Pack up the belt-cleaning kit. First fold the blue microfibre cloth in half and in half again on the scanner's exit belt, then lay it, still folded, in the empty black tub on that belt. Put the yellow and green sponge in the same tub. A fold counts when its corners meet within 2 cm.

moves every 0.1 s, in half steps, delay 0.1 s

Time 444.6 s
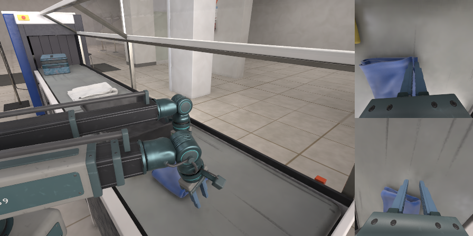C525 R512625367523594524435533432030e473565343 L497628423500600499570500571005e474565411

L496496498501500499497
L493496495
L493496493
L492496491
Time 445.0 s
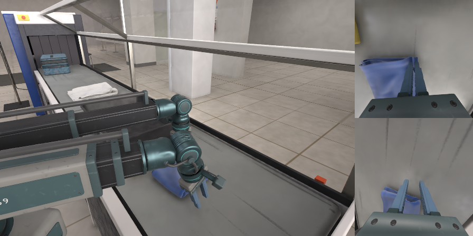C525 R512625367523594524435533432030e473565343 L496628423501600500570499571004e474565411

L491496492
L491496492
hold
hold
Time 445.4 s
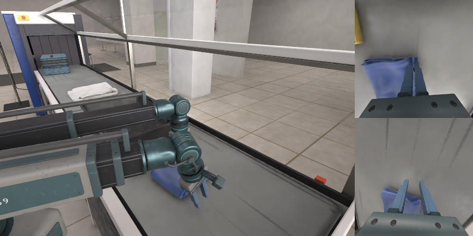C525 R512625367523594524435533432030e473565343 L495628422501600500570499572004e472565409

hold
hold
L499496499510500491500
L499492499521500479500
L496486498527500473500
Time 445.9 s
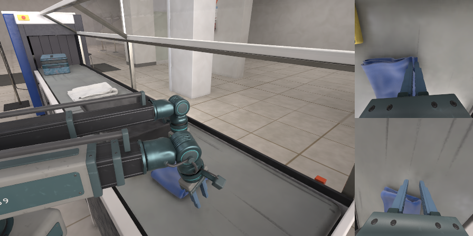C525 R512625367523594524435533432030e473565343 L495628422503600503570496571004e471565408

L494480500529500472500
L493474498529500472500
L489470496527500473500
L488472492521500479500
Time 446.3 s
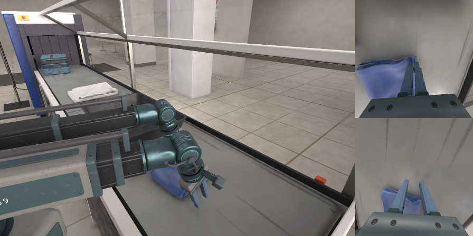C525 R512625367523594524435533432030e473565343 L494625421522595522566469568004e458565396

L489476494515500484500
L495484497
L497492500503500497500
L499496499501500499500
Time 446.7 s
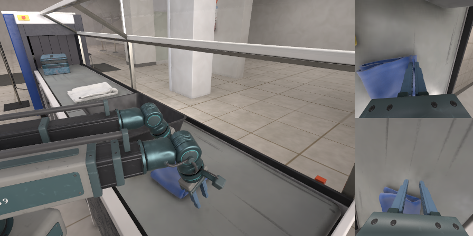C525 R512624367523594524435533432030e474565343 L492621420533589533562454563004e449565389

hold
L497496500
L499500501497500503500
L501510504490500509500
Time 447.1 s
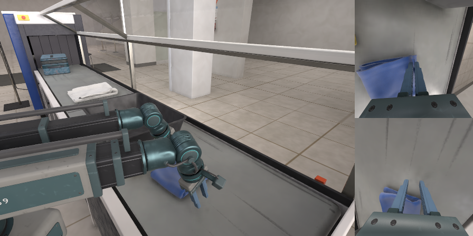C525 R512625367523594524435533432030e474565343 L492621420533588533562453563004e449565389

L502518506485500516500
L504520507482500519500
L504516504483500517500
L503510503487500512500
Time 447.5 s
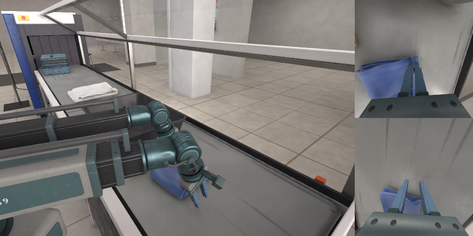C525 R512625367523594524435533432030e473565343 L493625422522595523566468568004e458565397

L500504503491500508500
hold
L499498499499500501500
hold
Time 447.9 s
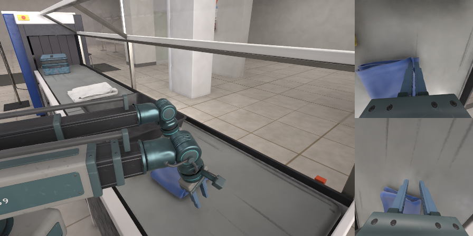C525 R512625367523594524435533432030e473565343 L494626422518597517568475569004e460565400

hold
L497498500500500500528
hold
hold
hold
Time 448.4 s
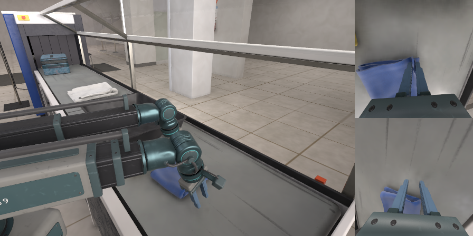C525 R512625367523594524435533432030e473565343 L494626422517597517568475569016e460565400

hold
hold
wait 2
L501498501488502495500
L504498504477504489500
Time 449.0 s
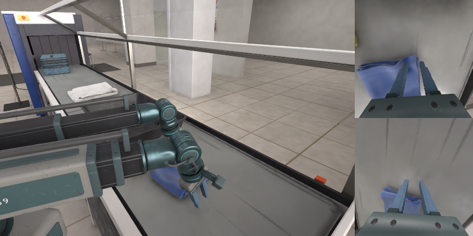C525 R512625367523594524435533432030e473565343 L494626422518597516568476569032e460565402

L505498506472504490500
L504496504471504494500
L504496504471504504500
L504498504475502511500
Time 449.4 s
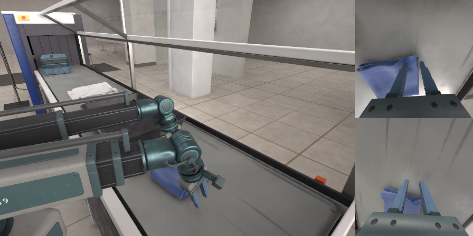C525 R512624367523594524435533432030e473565343 L495626423523597498569485571032e458565411

L505500503483502520500
L501502501491502526500
L500500500497502524500
L499498499499502517500
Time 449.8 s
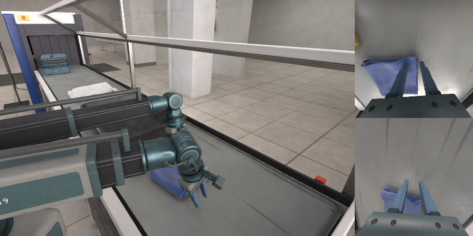C525 R512625367523594524435533432030e474565343 L496627424507598484570506571032e471565421

hold
L499496499500500503500
L497496500
hold
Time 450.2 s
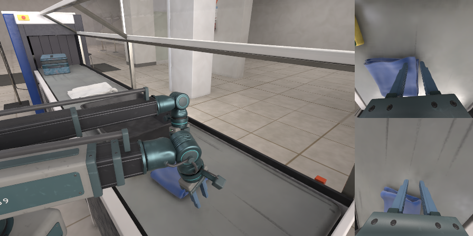C525 R512625367523594524435533432030e473565343 L496627424502599484570510570032e473565421

R499498499
R499502499e501506501 L499502499e501506501
R499508499e501512501 L499508499e501512501
R499510499e501512501 L500508500e503512500
hold
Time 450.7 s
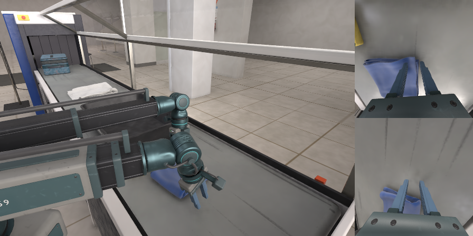C525 R512626367523594524435533432030e473566343 L496628424502599484570510571032e473566421

hold
R497496500
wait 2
L497496500501500499492
hold
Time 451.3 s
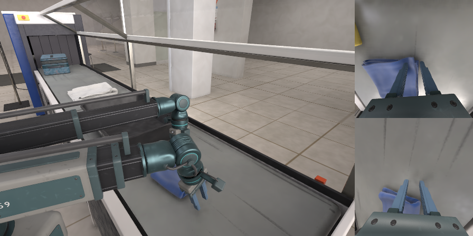C525 R512626367523594524435533432030e473567343 L496629424501599484570511570032e473567421

hold
hold
L500496500500500500492
hold
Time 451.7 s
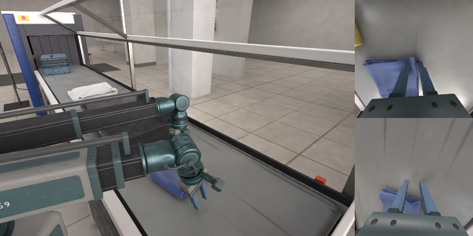C525 R512626367523594524435533432030e473567343 L495629424501599484570511570019e473567421

L501498501501500499492
hold
L500498500501500499495
hold
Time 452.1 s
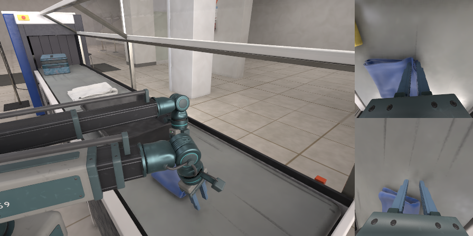C525 R512626367523594524435533432030e473567343 L496629424501599484570511570008e473567421

L499498501500500500497
hold
hold
L497498500
L496498498501500499497
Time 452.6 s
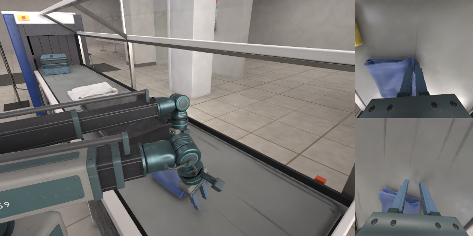C525 R512626367523594524435533432030e473567343 L495629424501599483570511570006e473567421

L493498495
L492498494
L492498494
L493498495
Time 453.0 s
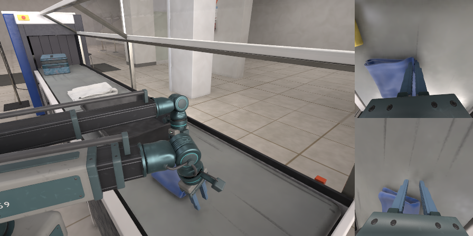C525 R512626367523594524435533432030e473567343 L495629423502599484570510570005e472567420

hold
L495498497
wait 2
L496496498
R500490500e501492501 L496488498e500492500
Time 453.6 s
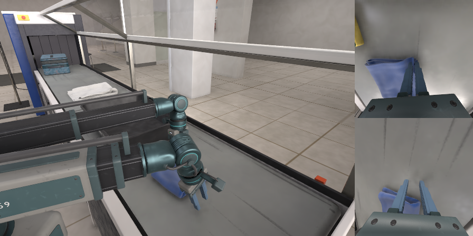C525 R512626367523594524435533432030e473567343 L495629423502599484570510570005e472567419

R500478500e501480501 L496476498e500480500
R499470499e501472501 L496468498e500472497
R496474498e500478500 L496474498e501478499
hold
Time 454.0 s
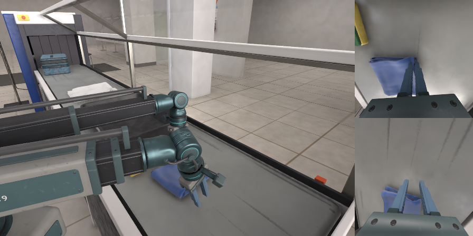C525 R512622367523594523435533432030e474564343 L494625423502599484570510570005e471564419

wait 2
L499496499
hold
L496496498500500494500
L493494495501498486500
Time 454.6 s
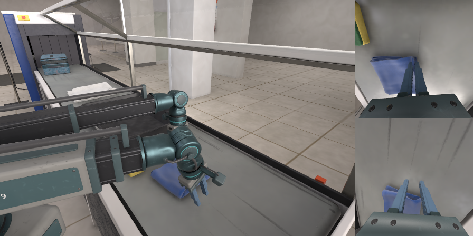C525 R512622367523594524435533432030e473562343 L494625422502599484570510570005e471562419

L486492491501498477500
R499496499 L482490489504498475500
L481490490506498479500
L485492492504498486500
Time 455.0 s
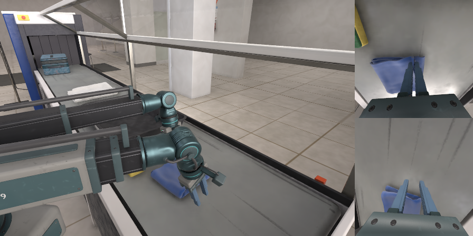C525 R512622367523594524435533432030e473562343 L491624421517597486570498571005e461562417

L489494494503498492500
hold
hold
hold
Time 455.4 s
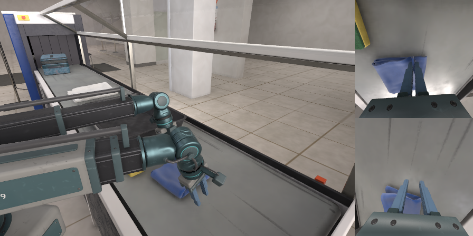C525 R512622367523594524435533432030e473562343 L490623420522597488569493572005e454562414

L499496499
R499502499 L499500499
R499510499e501514501 L499510499e501514501
R499516499e501520501 L499516499e501520501
R497512500e501514501 L497510500e501514501
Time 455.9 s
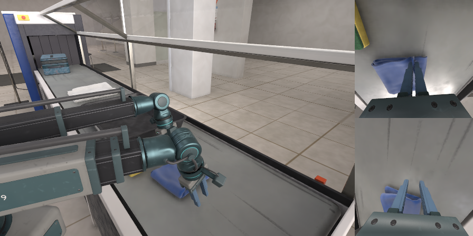C525 R512623367523594524435533432030e473564343 L490625420522597488569493572005e454564414

hold
L499496499
L499496499
R500496500
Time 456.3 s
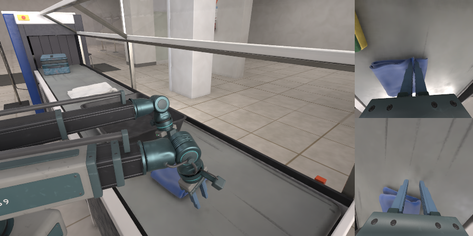C525 R512625367523594524435533432030e473566343 L490626420522597488569493572005e454566414

hold
L508500503503500503500
L522502507508500509500
L522502507509500508500
L513500502505500503500
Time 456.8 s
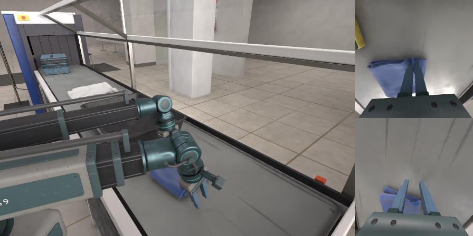C525 R512625367523594524435533432030e474565343 L493627421518598491569494572005e460565413

hold
L499496499
L497496500500500500519
hold
L499496499
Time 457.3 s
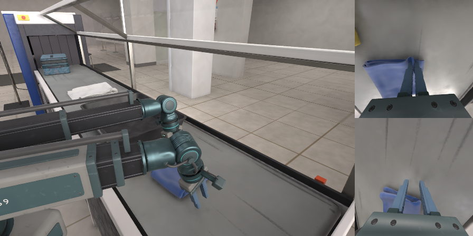C525 R512625367523594524435533432030e474566343 L494627421517598493569493572005e461566413

hold
hold
hold
hold
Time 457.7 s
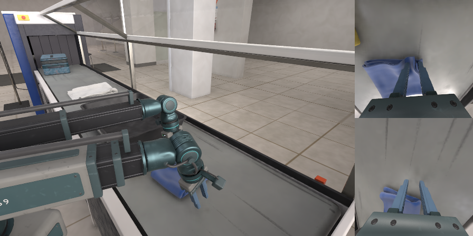C525 R512625367523594524435533432030e474566343 L494627421517598493569493572024e461566413

hold
L497490500501500486500
L497484500502500475500
L496478498503498470500
L498476494506498471500
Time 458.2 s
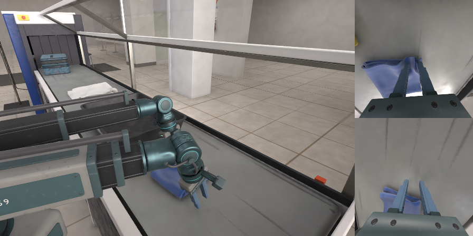C525 R512625367523594524435533432030e473566343 L493626421526596493569487572024e455566412

L495476483510498472500
L495476473514496477500
L496482471512496484500
L496488477509498492500
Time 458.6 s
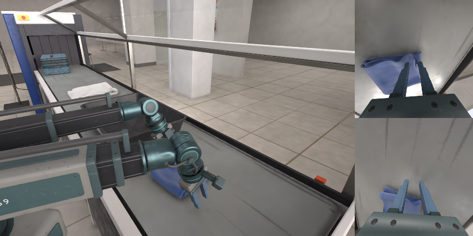C525 R512625367523594524435533432030e474566343 L493622418544590500563469571024e444566405

L495494488506500498500
hold
L499496499
hold
